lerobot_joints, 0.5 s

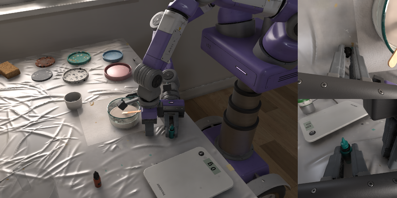R joints 45 107 47 101 -20 -10 76, 449 139 19, 40 86 -32, 90 -43 0, 19. L joints -33 80 -47 84 47 39 135, 512 93 16, 0 0 -100, -38 -92 0, 15. Torso joints 254. Camera 789 741 704, -31 -72 -62, -92 40 -1
{"right_j1.pos": 45.2, "right_j2.pos": 107.4, "right_j3.pos": 47.4, "right_j4.pos": 100.9, "right_j5.pos": -19.7, "right_j6.pos": -10.4, "right_j7.pos": 76.0, "right_grip.pos": 20, "left_j1.pos": -33.1, "left_j2.pos": 79.7, "left_j3.pos": -46.7, "left_j4.pos": 84.5, "left_j5.pos": 46.5, "left_j6.pos": 38.7, "left_j7.pos": 135.4, "left_grip.pos": 16, "t1.pos": 254.1}

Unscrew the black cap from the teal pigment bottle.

{"right_j1.pos": 45.2, "right_j2.pos": 107.4, "right_j3.pos": 47.4, "right_j4.pos": 100.9, "right_j5.pos": -19.7, "right_j6.pos": -10.4, "right_j7.pos": 76.0, "right_grip.pos": 41, "left_j1.pos": -33.1, "left_j2.pos": 79.7, "left_j3.pos": -46.7, "left_j4.pos": 84.5, "left_j5.pos": 46.6, "left_j6.pos": 38.6, "left_j7.pos": 135.4, "left_grip.pos": 27, "t1.pos": 254.1}
